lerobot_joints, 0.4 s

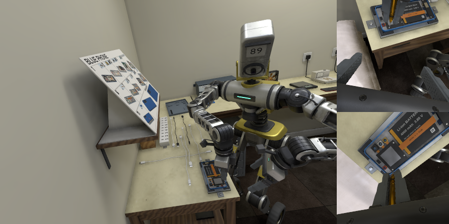R joints 87 -13 -83 54 -97 94 132, 471 117 62, 1 0 -100, -91 -42 -1, 9. L joints 45 71 -44 120 96 -64 -27, 410 206 68, 24 -56 -79, -92 -39 0, 110. Torso joints 328. Base. Camera 899 425 612, -51 -75 -41, -77 62 -17
{"right_j1.pos": 87.2, "right_j2.pos": -12.6, "right_j3.pos": -83.1, "right_j4.pos": 54.1, "right_j5.pos": -96.8, "right_j6.pos": 94.3, "right_j7.pos": 131.6, "right_grip.pos": 8, "left_j1.pos": 45.0, "left_j2.pos": 71.4, "left_j3.pos": -44.3, "left_j4.pos": 119.9, "left_j5.pos": 96.2, "left_j6.pos": -64.4, "left_j7.pos": -27.2, "left_grip.pos": 100, "t1.pos": 328.1, "forward.pos": 0.0, "left.pos": 0.0, "turn_left.pos": 0.0}

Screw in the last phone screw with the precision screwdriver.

{"right_j1.pos": 88.1, "right_j2.pos": -12.6, "right_j3.pos": -84.7, "right_j4.pos": 54.0, "right_j5.pos": -95.3, "right_j6.pos": 93.5, "right_j7.pos": 82.2, "right_grip.pos": 0, "left_j1.pos": 45.0, "left_j2.pos": 71.4, "left_j3.pos": -44.3, "left_j4.pos": 119.9, "left_j5.pos": 96.1, "left_j6.pos": -64.4, "left_j7.pos": -27.2, "left_grip.pos": 100, "t1.pos": 328.1, "forward.pos": -0.1, "left.pos": 0.0, "turn_left.pos": 0.0}
